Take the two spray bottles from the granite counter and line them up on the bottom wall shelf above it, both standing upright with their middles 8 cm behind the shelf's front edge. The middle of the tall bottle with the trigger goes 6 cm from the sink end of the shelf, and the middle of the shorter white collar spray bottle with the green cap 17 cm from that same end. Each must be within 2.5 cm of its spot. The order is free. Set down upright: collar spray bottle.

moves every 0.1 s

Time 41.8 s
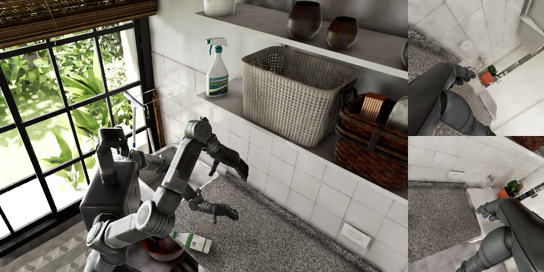C536 R521692456500600500600500497096t515488623i521606624m504606625r487607622l472604602e463693405 L530818510525485404404508474096t515512623i521396625m504393626r487394622l473399604e440801595

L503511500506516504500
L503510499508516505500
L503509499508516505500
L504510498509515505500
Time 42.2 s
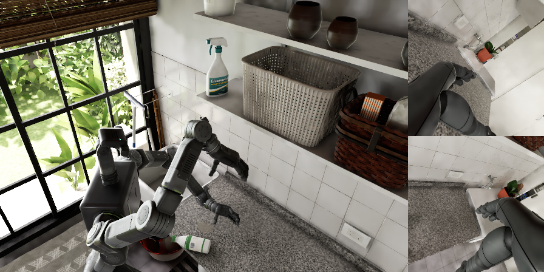C536 R521692456500600500600500497096t515488623i521606624m504606625r487607622l472604602e463693405 L530823509504496400400503496096t515512623i521396625m504393626r487394622l473399604e450791597

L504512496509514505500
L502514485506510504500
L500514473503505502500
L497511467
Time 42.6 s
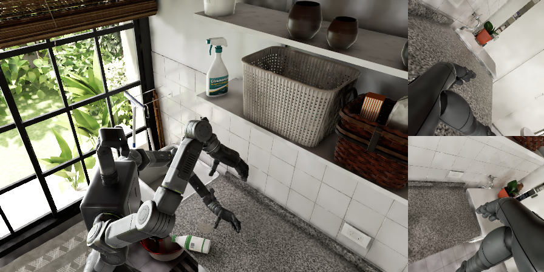C536 R521692456500600500600500497096t515488623i521606624m504606625r487607622l472604602e463693405 L531830502492502400400498508096t515512623i521396625m504393626r487394622l473399604e458788593

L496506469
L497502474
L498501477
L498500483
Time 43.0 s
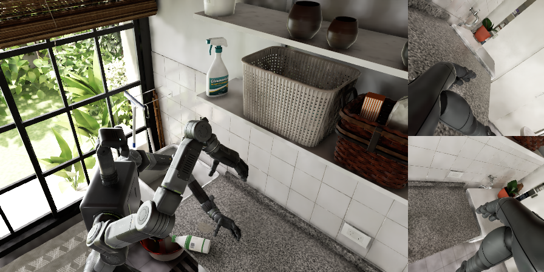C536 R521692456500600500600500497096t515488623i521606624m504606625r487607622l472604602e463693405 L530831492492503400400498508096t515512623i521396625m504393626r487394622l473399604e459793588

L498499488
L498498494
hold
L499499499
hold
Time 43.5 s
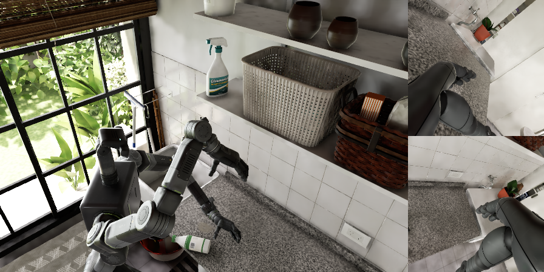C536 R521692456500600500600500497096t515488623i521606624m504606625r487607622l472604602e463693405 L530831490493503400400498507096t515512623i521396625m504393626r487394622l473399604e460794586

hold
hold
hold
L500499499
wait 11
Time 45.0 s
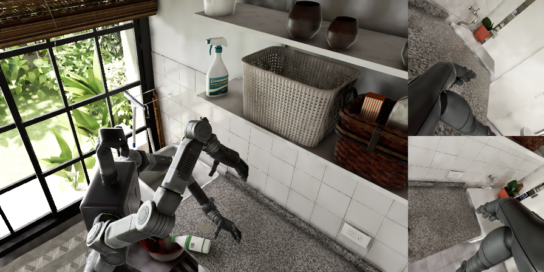C536 R521692456500600500600500497096t515488623i521606624m504606625r487607622l472604602e463693405 L530831490493503400400498507096t515512623i521396625m504393626r487394622l473399604e460794586

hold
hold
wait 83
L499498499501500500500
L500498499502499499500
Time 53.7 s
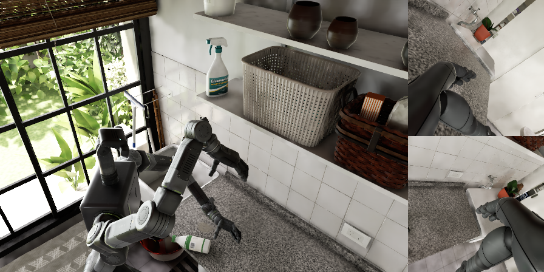C536 R521692456500600500600500497096t515488623i521606624m504606625r487607622l472604602e463693405 L530831490493503400400498507096t515512623i521396625m504393626r487394622l473399604e460794586

L501497498503499498500e503496501
L502496497505499496500
L504495495508499494500
L505495494511498492500e504493501
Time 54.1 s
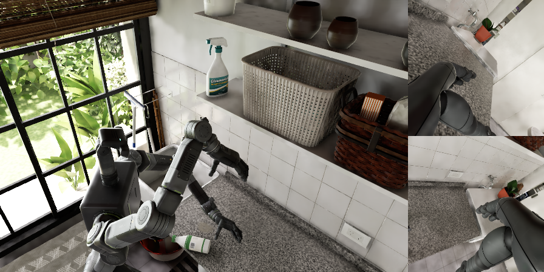C536 R521692456500600500600500497096t515488623i521606624m504606625r487607622l472604602e463693405 L532831489494510401400503506096t515512623i521396625m504393626r487394622l473399604e461793587

L505494493514499491500
L504494492517500490500e506489502
L501494492519501490500e506489503
L499494492521503489500
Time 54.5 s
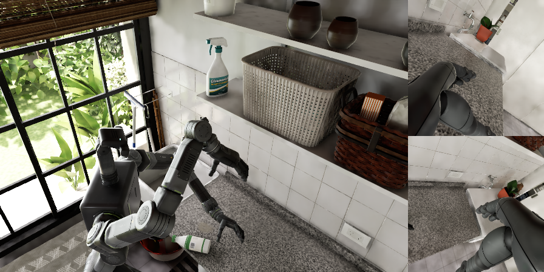C536 R521692456500600500600500497096t515488623i521606624m504606625r487607622l472604602e463693405 L534830486498532405401514507096t515512623i521396625m504393626r487394622l473399604e463789587

L495494491522506488500
L491493491524509487500
L487493492525512487500e509483503
L482493494525515487500
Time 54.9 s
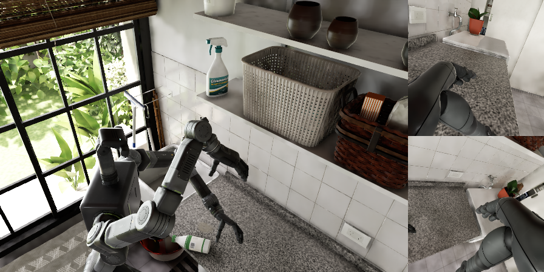C536 R521692456500600500600500497096t515488623i521606624m504606625r487607622l472604602e463693405 L531829484496561421406525524096t515512623i521396625m504393626r487394622l473399604e465784589

L475493495526519487500e507483503
L470492497526523486500e505484503
L466492499524526487500e505485503
L464490501522528487500e506483503
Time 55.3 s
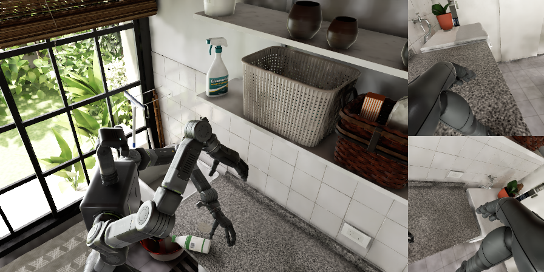C536 R521692456500600500600500497096t515488623i521606624m504606625r487607622l472604602e463693405 L520828484490585448423526559096t515512623i521396625m504393626r487394622l473399604e467778590

L461490504521530487500e505484503
L461489506519532488500
L461489509516532489500e504486502
L462488511514532490500
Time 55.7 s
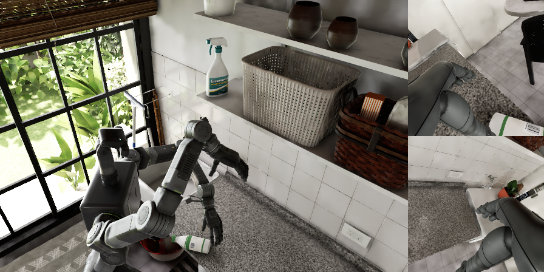C536 R521692456500600500600500497096t515488623i521606624m504606625r487607622l472604602e463693405 L504825487490597477459517590096t515512623i521396625m504393626r487394622l473399604e469771591

L465489512512531491500
L468488511509530492500
L472490511507527494500
L476491511506523495500
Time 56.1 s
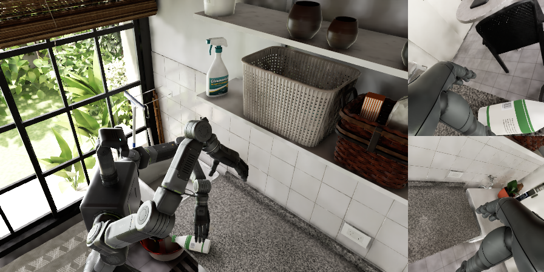C536 R521692456500600500600500497096t515488623i521606624m504606625r487607622l472604602e463693405 L491821493495600494500506600096t515512623i521396625m504393626r487394622l473399604e470767593

L481492509505519496500
L485493507503514497500
L490495504502510498500
L494497503
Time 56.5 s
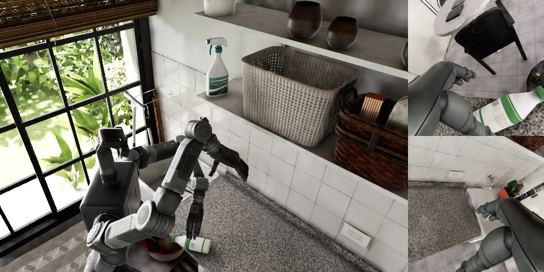C536 R521692456500600500600500497096t515488623i521606624m504606625r487607622l472604602e463693405 L485818496500600500521500598096t515512623i521396625m504393626r487394622l473399604e470765593

hold
L499499500500500500500
hold
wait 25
L498503499
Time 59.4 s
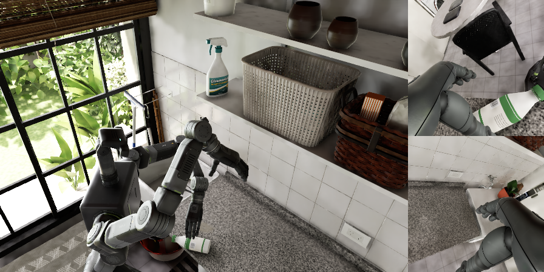C536 R521692456500600500600500497096t515488623i521606624m504606625r487607622l472604602e463693405 L485818497500600500523500597096t515512623i521396625m504393626r487394622l473399604e470765593

L498508499
L497515500
L498520500
L498525500
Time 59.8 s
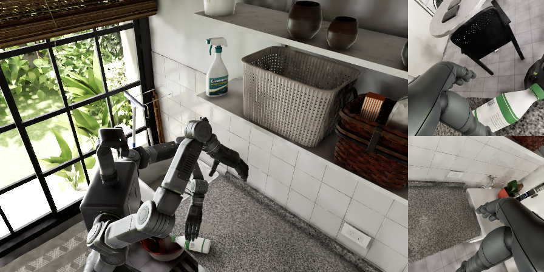C536 R521692456500600500600500497096t515488623i521606624m504606625r487607622l472604602e463693405 L485824497500600500523500597096t515512623i521396625m504393626r487394622l473399604e469768593

L499528500
L500530499
L500530499
L499529499
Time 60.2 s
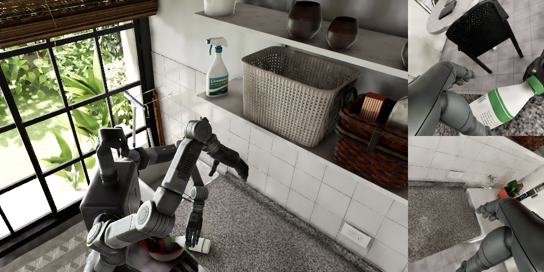C536 R521692456500600500600500497096t515488623i521606624m504606625r487607622l472604602e463693405 L485836497500600500523500597096t515512623i521396625m504393626r487394622l473399604e468774591

L498526500e499509496
L498522500
L499519500
L499516499
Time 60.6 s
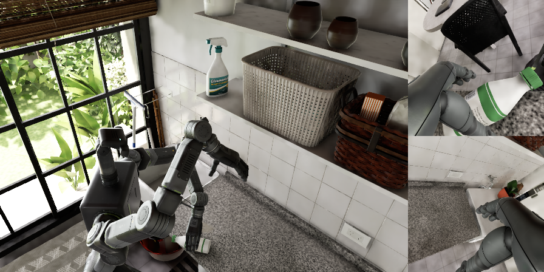C536 R521692456500600500600500497096t515488623i521606624m504606625r487607622l472604602e463693405 L485845497500600500523500597096t515512623i521396625m504393626r487394622l473399604e468777590

L500513499
L500510500
L500507501
hold
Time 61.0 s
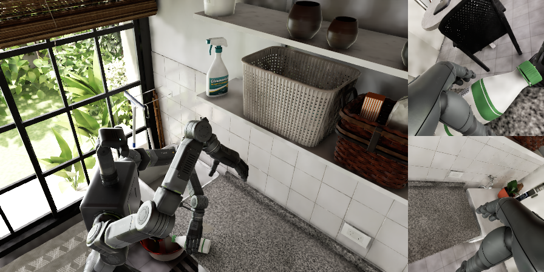C536 R521692456500600500600500497096t515488623i521606624m504606625r487607622l472604602e463693405 L485850497500600500523500597096t515512623i521396625m504393626r487394622l473399604e467780589

hold
hold
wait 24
Lt500490502i500505501m500505500r500504500l500505503
Li500505501
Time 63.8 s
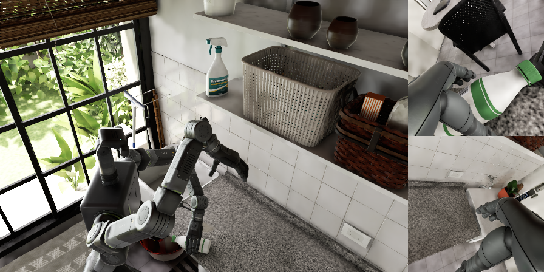C536 R521692456500600500600500497096t515488623i521606624m504606625r487607622l472604602e463693405 L485850497500600500523500597096t515511623i521398625m504394626r487395622l473400605e467780589

Lt500492501i500503500r500504500
Lt500496500i500498499m500504500r500504500l500503501
Lt500497500i500496498m500504500r500504500
Lt500496500i500496498m500504500r500504500
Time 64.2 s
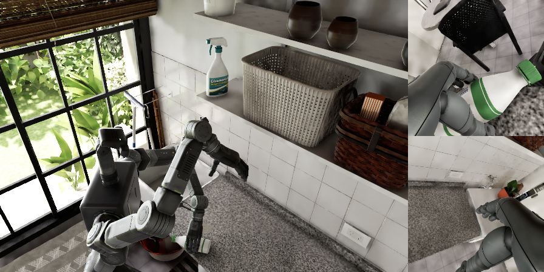C536 R521692456500600500600500497096t515488623i521606624m504606625r487607622l472604602e463693405 L485850497500600500523500597083t515501625i521405627m504401626r487401622l473406607e467780589

Lt500496500i500491498m500504500r500504500l500505502
Lt500496500m500504500r500504500l500511502
Lt500496500m500505500r500504500
Lt500496500m500505500r500504500
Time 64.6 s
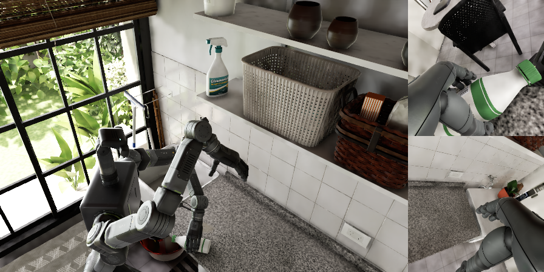C536 R521692456500600500600500497096t515488623i521606624m504606625r487607622l472604602e463693405 L485850497500600500523500597079t515497625i521399626m504406626r487405622l473416609e467780589

Lm500505500r500504500l499505500
Lt500497500m500505500r500504500l499505500
Lt500501500m500505500r500505500l500501500
Lm500505500r500505500l500499500
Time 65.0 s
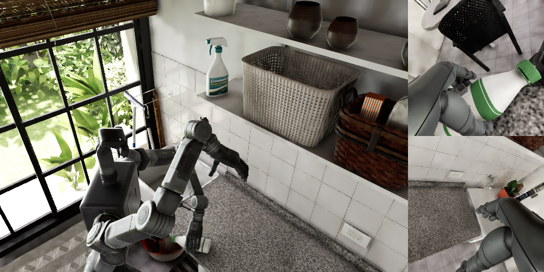C536 R521692456500600500600500497096t515488623i521606624m504606625r487607622l472604602e463693405 L485850497500600500523500597075t515495625i521398625m504412626r487410622l472419609e467780589

Lm500505500r500505500
Lt500501500m500505500r500505500
Lm500501500r500505500
Lt500489500i500504501m500502499r500496500l500491500
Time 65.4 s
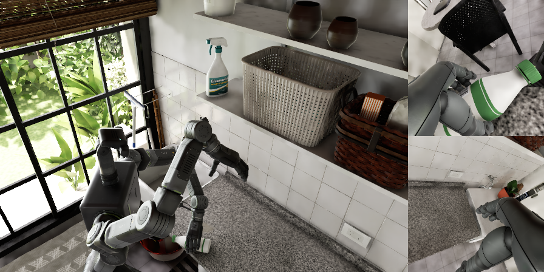C536 R521692456500600500600500497096t515488623i521606624m504606625r487607622l472604602e463693405 L485850497500600500523500597075t515497625i521398625m504416626r487416622l472418609e467780589

Lt501475499i500511503m500505499
Lt502465495i500516503m500509498
Lt501470496m500512498l500501500
Lt500472494i500510500m500520496r501506500l500501500
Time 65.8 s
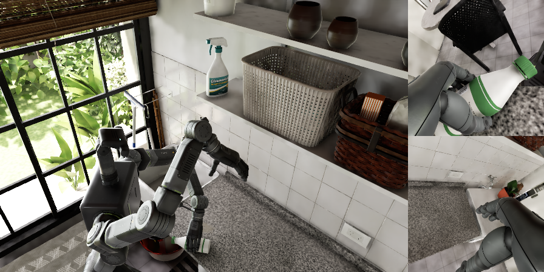C536 R521692456500600500600500497096t515488623i521606624m504606625r487607622l472604602e463693405 L485850497500600500523500597062t516488625i521409628m504412625r487411622l473411609e467780589

Lt500472494m501521496
Lm501522496
Lt500471494r500506500
L499497499
L499494500
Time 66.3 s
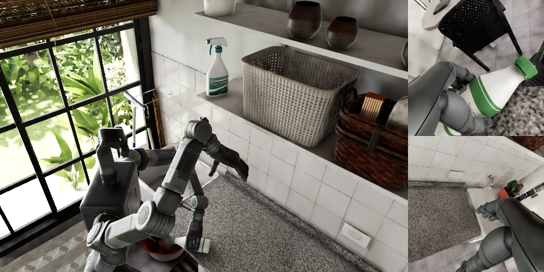C536 R521692456500600500600500497096t515488623i521606624m504606625r487607622l472604602e463693405 L485850497500600500523500597061t517489625i521413628m504413625r487413622l473414610e467780589

L499490500
L500487500
L501484501t498470494i500505500m501520497
L502482502
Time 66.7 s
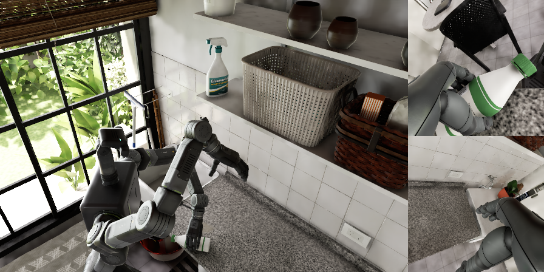C536 R521692456500600500600500497096t515488623i521606624m504606625r487607622l472604602e463693405 L485847497500600500523500597061t517489625i521412628m504413625r487413622l473414610e467778590

L502481502
L503482502t497470494m501520496
L503486503
L502491504
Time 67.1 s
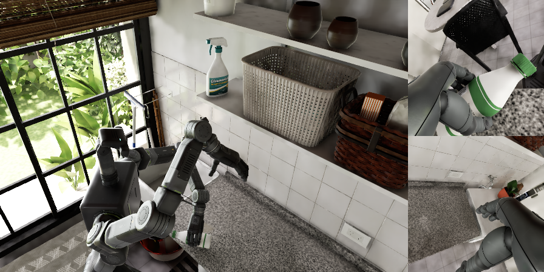C536 R521692456500600500600500497096t515488623i521606624m504606625r487607622l472604602e463693405 L487841498500600500523500597061t517489625i521412627m504413626r487413622l473414610e467775591

L501494502
hold
Lt496470494
hold
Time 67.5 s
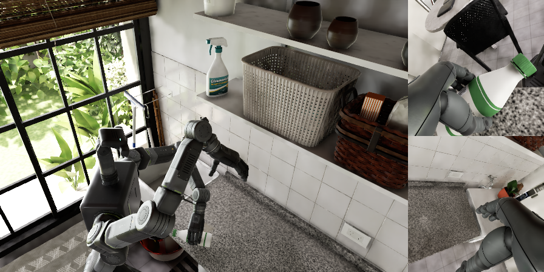C536 R521692456500600500600500497096t515488623i521606624m504606625r487607622l472604602e463693405 L487840499500600500523500597061t517489625i521412627m504413626r487413622l473414610e467775592

hold
L500497499499499500500
L501496499498498501500
L503495499497496501500
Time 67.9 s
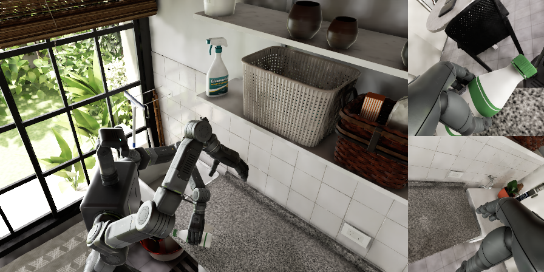C536 R521692456500600500600500497096t515488623i521606624m504606625r487607622l472604602e463693405 L487839499499600499522501598061t515489625i521412627m504413626r487413622l473414610e467775592

L504494499496494502500
L505492499495492502500
L506491500494491503500
L507490499492489503500
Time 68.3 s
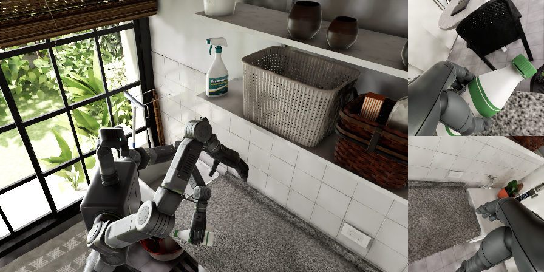C536 R521692456500600500600500497096t515488623i521606624m504606625r487607622l472604602e463693405 L490837498496600492512508599061t515489625i521413627m504413626r487413622l473414610e465776594

L507490499491488504500
L507490498491487504500
L508490498491487504500e492500507
L509490498491487505500
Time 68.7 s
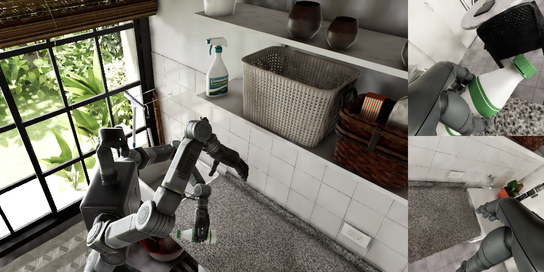C536 R521692456500600500600500497096t515488623i521606624m504606625r487607622l472604602e463693405 L493834497493597479494521598061t515489625i521413627m504413626r487413622l473414610e461777597

L510490499491487505500
L509490499491487505500
L508490499491487504500
L509489498491487504500
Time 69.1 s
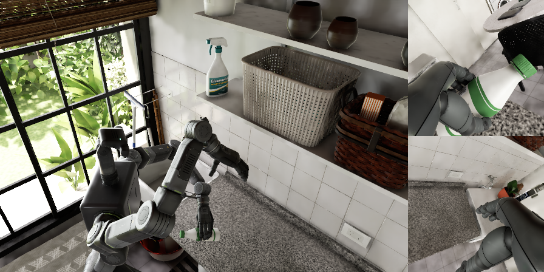C536 R521692456500600500600500497096t515488623i521606624m504606625r487607622l472604602e463693405 L497831496491593465475532591061t515489625i521413627m504413626r487413622l473414610e457778600

L509489497491487505500
L510489497490487505500
L509489498490488505500
L508490498490488505500
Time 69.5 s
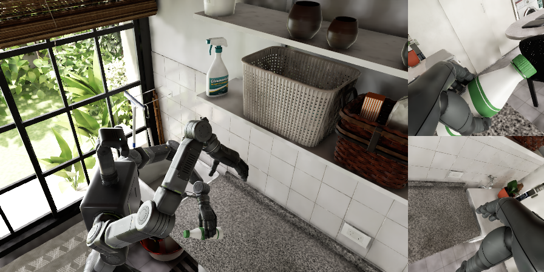C536 R521692456500600500600500497096t515488623i521606624m504606625r487607622l472604602e463693405 L501827495492587452457541581061t515489625i521413627m504413626r487413622l473413610e454780602

L507490498490488505500
L507490498490489505500
L507489497490489506500
L508489497490488506500
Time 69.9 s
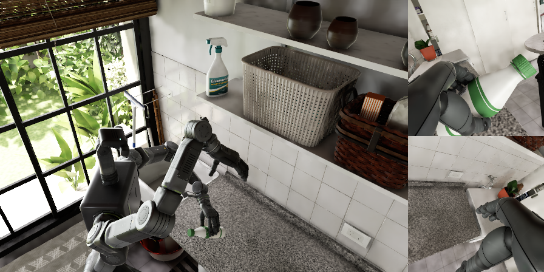C536 R521692456500600500600500497096t515488623i521606624m504606625r487607622l472604602e463693405 L505823493494579439442547566061t514489625i521413627m504413626r487413622l473413610e451782602

L507489497490488506500
L507489497490489505500
L507488497489489506500
L507488497489489506500
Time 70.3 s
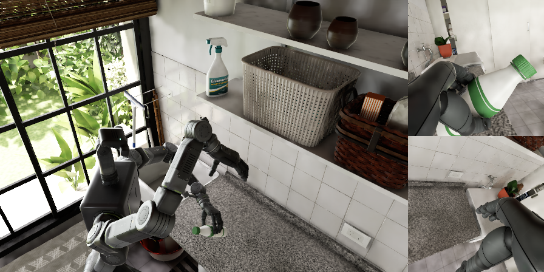C536 R521692456500600500600500497096t515488623i521606624m504606625r487607622l472604602e463693405 L509819492498569428428550549061t514489625i521413627m504413626r487413622l473413610e449785602

L507489497489489506500
L507489496490489506500
L507489496490489506500
L508487496489490506500
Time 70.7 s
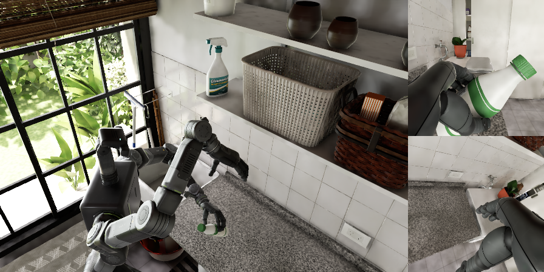C536 R521692456500600500600500497096t515488623i521606624m504606625r487607622l472604602e463693405 L512815490505558419418549530061t514489624i521413627m504413626r487413622l473413610e448786602

L507487497489490506500t501470494r501505499
L507487496489489506500e500507496
L507488496489489506500
L507489495489490506500
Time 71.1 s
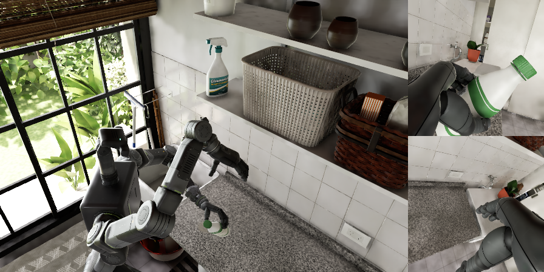C536 R521692456500600500600500497096t515488623i521606624m504606625r487607622l472604602e463693405 L516810489513545412411544510061t514489624i521413627m504413626r487413621l473412610e448789600

L507487495489490506500
L506487494489490506500
L506487494489490507500
L507487496489490507500
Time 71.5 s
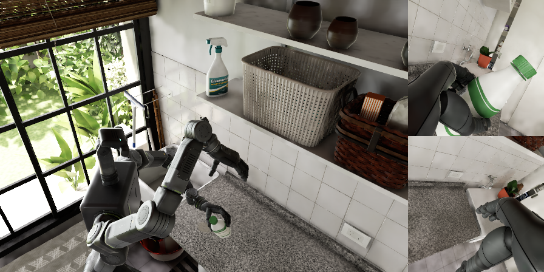C536 R521692456500600500600500497096t515488623i521606624m504606625r487607622l472604602e463693405 L520805487522533408407536491061t514489624i521413627m504413626r487413621l473412610e449792598

L506487497489490506500t502469494r500506500
L506486497489490506500
L505484495489490506500
L506482495489489506500
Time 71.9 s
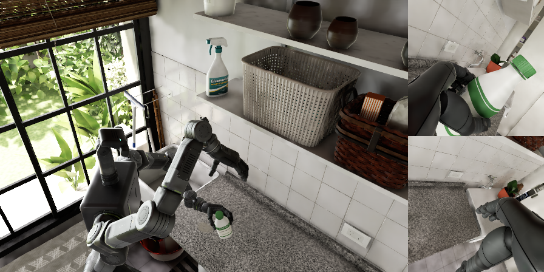C536 R521692456500600500600500497096t515488623i521606624m504606625r487607622l472604602e463693405 L523799486532521408407525473061t514489624i521413627m504413626r487413622l473412610e450795594

L507481494489489505500
L508480495490489505500
L508478495490488505500
L507477495491489504500
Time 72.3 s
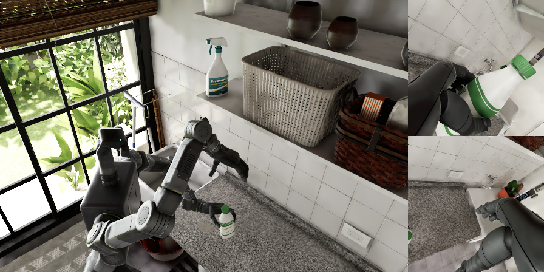C536 R521692456500600500600500497096t515488623i521606624m504606625r487607622l472604602e463693405 L527792485545510412411513456061t514489624i521413627m504413626r487413622l473412610e454799588

L505478495492490504500t503469494i499505500
L504481496494491503500
L504483497496492502500
L503486497497494501500
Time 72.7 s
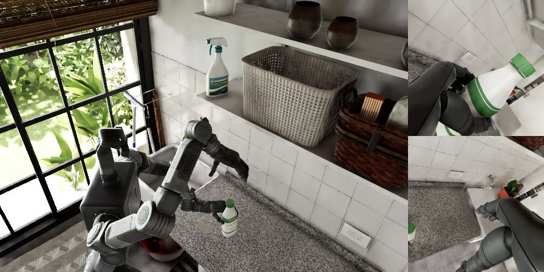C536 R521692456500600500600500497096t515488623i521606624m504606625r487607622l472604602e463693405 L530785483556505417417504444061t515489625i520413627m504413626r487413622l473412610e458801581

L502489498498496500500e508498492
L500493499499498500500
hold
L499498500
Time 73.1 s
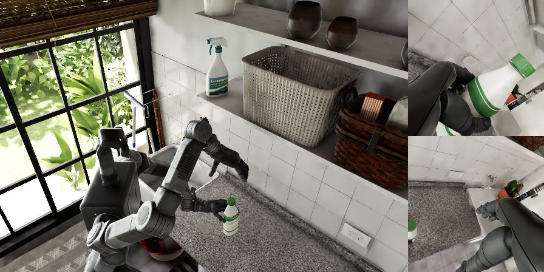C536 R521692456500600500600500497096t515488623i521606624m504606625r487607622l472604602e463693405 L531782483559504419419503441061t515489625i520413627m504413626r487413622l473412610e460801579

hold
hold
R498500498 L500494499500498500500
R497501495e496499494 L501489499499497500500
R497502491 L502483497499495500500
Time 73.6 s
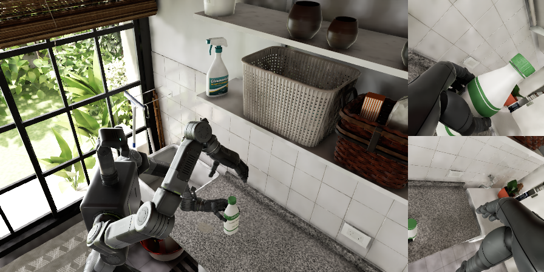C536 R521693455500600500600500497096t515488623i521606624m504606625r487607622l472604602e462693404 L532780483561504421421502439061t515489625i520413627m504413626r487413622l473412610e461801577

R496503487e493500486 L502478497499493501500
R495506484 L504471496498490501500
R495507481 L506466496498489501500
R494509479 L507460497499488501500
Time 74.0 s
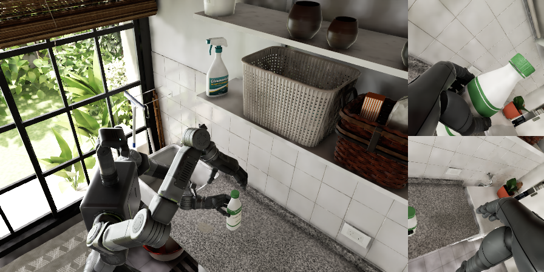C536 R519696448500600500600500497096t515488623i521606624m504606625r487607622l472604602e460694397 L535769482571503430430499429061t515489625i520413627m504413626r487413622l473412610e467800568

R494509477 L508454499500488501500
R492509476 L507451501500489501500e522486465
R491508475 L505450502500490501500e519487465
R491509475 L504451504500491501500
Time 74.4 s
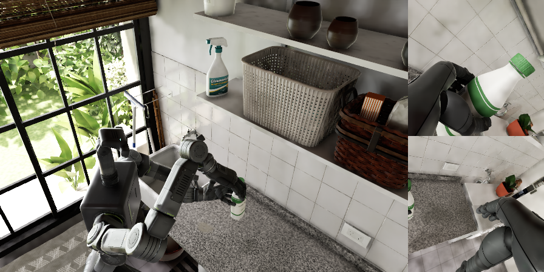C536 R517700438500600501600500497096t515488623i521606624m504606625r487607622l472604602e458698388 L538750483581505441441498419061t515489625i520413627m504413626r487413622l473412610e475795555

R493509477 L503451504500493500500
R495509479 L502451504500494500500
R496508482 L501450504500494500500
R496506485 L499448506500495499500t501470494i501505501
